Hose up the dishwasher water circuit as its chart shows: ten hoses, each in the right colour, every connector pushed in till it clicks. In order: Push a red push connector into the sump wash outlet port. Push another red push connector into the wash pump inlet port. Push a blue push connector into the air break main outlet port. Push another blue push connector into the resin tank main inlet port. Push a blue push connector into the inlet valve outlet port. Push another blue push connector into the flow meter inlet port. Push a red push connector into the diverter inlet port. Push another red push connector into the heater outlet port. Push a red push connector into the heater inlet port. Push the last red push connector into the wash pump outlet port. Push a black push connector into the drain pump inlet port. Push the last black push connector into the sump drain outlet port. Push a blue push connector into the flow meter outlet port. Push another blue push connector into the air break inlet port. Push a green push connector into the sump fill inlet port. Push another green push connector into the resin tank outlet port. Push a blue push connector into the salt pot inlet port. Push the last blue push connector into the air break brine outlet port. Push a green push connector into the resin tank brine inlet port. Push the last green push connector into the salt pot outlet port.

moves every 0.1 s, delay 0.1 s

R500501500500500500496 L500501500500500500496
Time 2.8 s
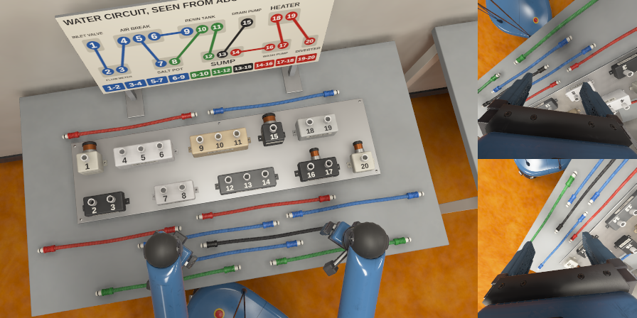C578 R568773253500600500418500557094e560737177 L459785249500600500418500557094e467752173

R503500501501502499500 L504500505501498500500
R508498503502506498490 L511498514502495500490
R514496506502509498500 L518497523504492500500
R519494509503512497482 L524496530506489500484
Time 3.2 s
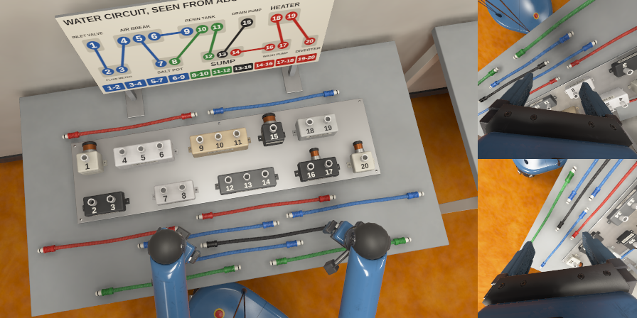C578 R570772254502600502422500562091e560737177 L463784253500600503415498553085e466752175

R522493509504514496500 L530494533507487499500
R524491509505516495493 L533492535507485498493
R526489508504517495500 L535490535507484498500
R525489506504517495492 L535489534507484498492
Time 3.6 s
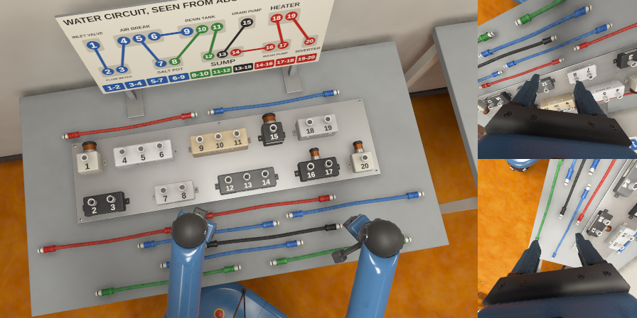C578 R580768258509599507437500578069e562736179 L476781267499599512406495533069e465753185

R524488505504517495500 L535488533507484497500
R525487505503517495493 L536487531507483497492
R525487505503517496500 L537486529506483498500
R524487504503516496492 L537485529505483498492
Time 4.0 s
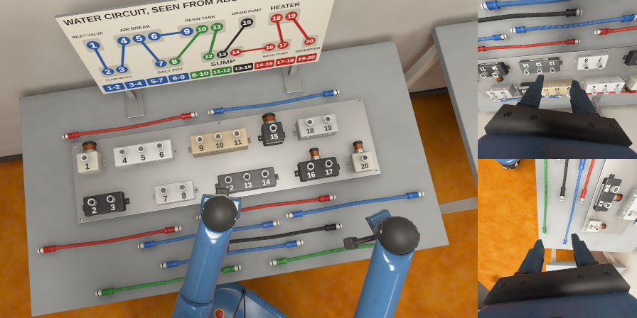C578 R591762260518598508460500592054e565733181 L492775281498598522400496508053e469752198

R525486503503516495500 L536483528505483497500
R525486502504517495493 L536482526506483497493
R524485502504517495500 L536482524506484498500
R524485502503517496492 L536481523505483498492
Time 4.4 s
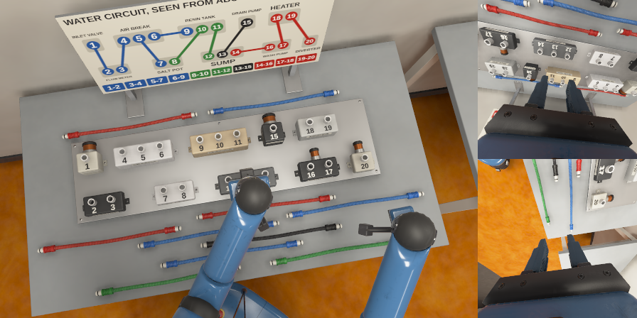C578 R602755262526596508484496599039e568730185 L508767293494596529402500482038e477749212

R524486502503516496500 L535480523505483498500
R523486502504516495500 L535480522505483498500
R523486501504516495500 L535480521505483498500
R524486500504516495500 L534479520505483498500
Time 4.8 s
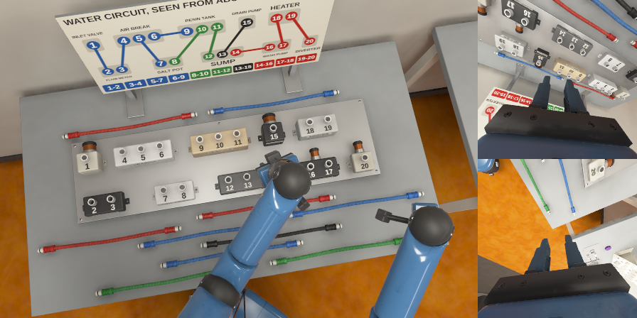C578 R613749262534594505509491599031e572726188 L524758303489594533410504457030e489742224

R524486500504516495500 L534478518505484498500
R523486500504516495497 L533477516505484498497
R523485500504516495500 L532476515505483498500
R522485499504516496497 L531475514505483498500
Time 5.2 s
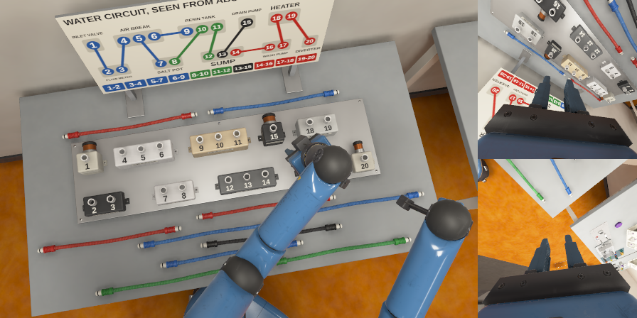C578 R623742263542591501532484593031e575721192 L539748311482591536424510436030e502731233

R520486499504514496500 L529476511505485498500
R518488498504513496500 L524479509504487498500
R514491498503510497500 L518483506504489498500
R510493499502507497500 L513487504503492499500
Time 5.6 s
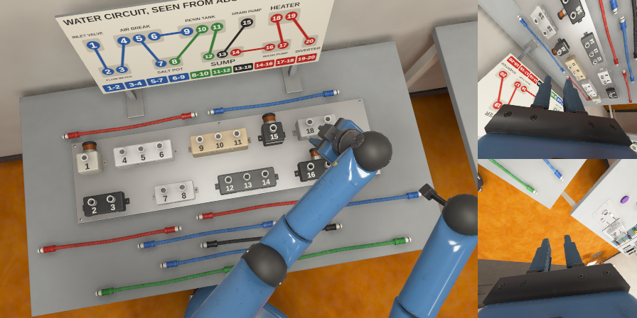C578 R632736262546589497550477583028e579716194 L551738316476590537441517421027e514718240

R505497499501504498500 L508493502501496500500
hold
R500500500
hold
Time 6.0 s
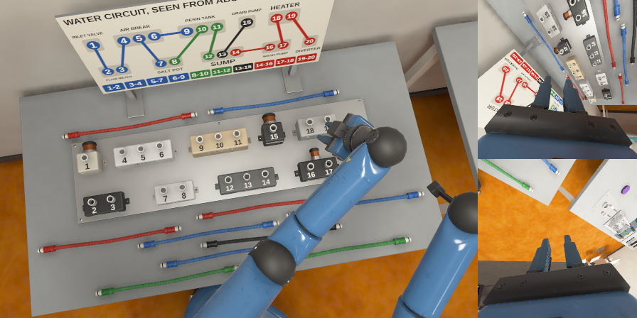C578 R634735262548588495554475580028e580715195 L554735317474589537445518418027e518713241

hold
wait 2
R499502499 L500501499
hold
hold
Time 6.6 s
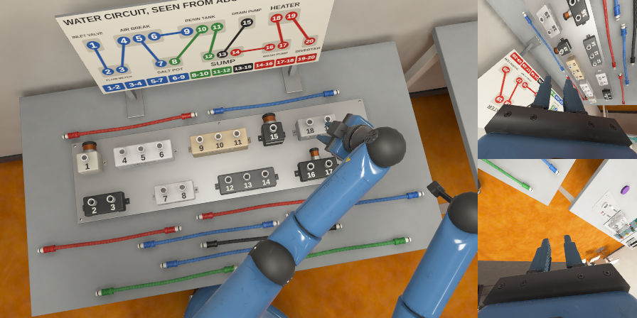C578 R634735262548588496554475580028e580715195 L554735317474589537445518418027e517713241

L499501500
B501502503
B502507512
B504513523
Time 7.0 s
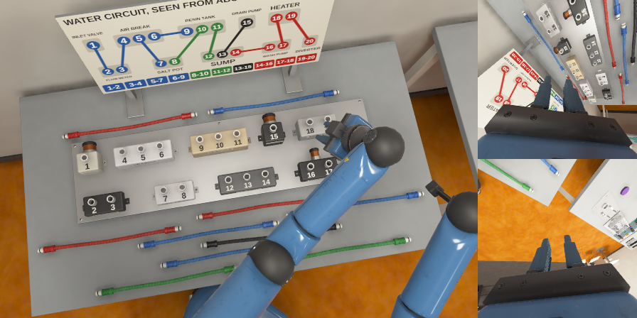C578 R633735263548588496553474581028e580715196 L552735317474589537446518418027e517713242

L497502502500500499500 B506520534
B508527545
B509532555
B510536562
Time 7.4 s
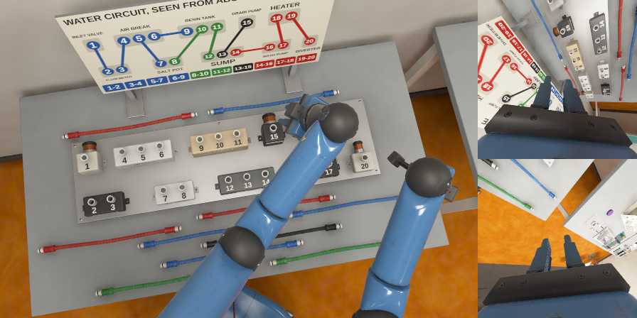C578 R612735285548588502543474586028e568715210 L525735330470589534456519412027e501714249

L497501501 B510540568
B511543573
B511544576
B511545577
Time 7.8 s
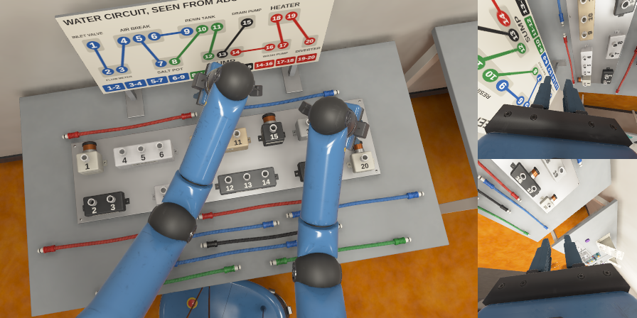C578 R565735320547588512524475594028e540715236 L471735346464589527476519405027e466714261

R499500499 B511545576
B511543573
B510540569
B509536562
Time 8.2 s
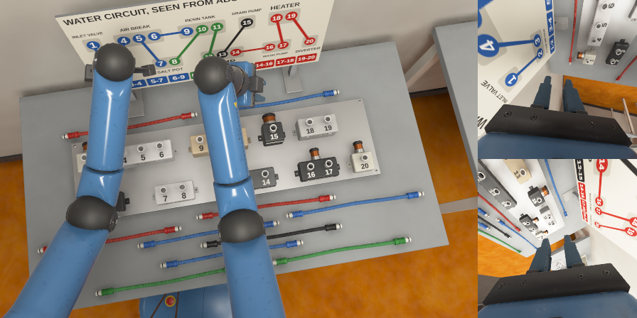C578 R508735346543588522502475597028e503715258 L410736348459589518498519402027e425714265

B509531554
B508526545
B506520535
B504513524
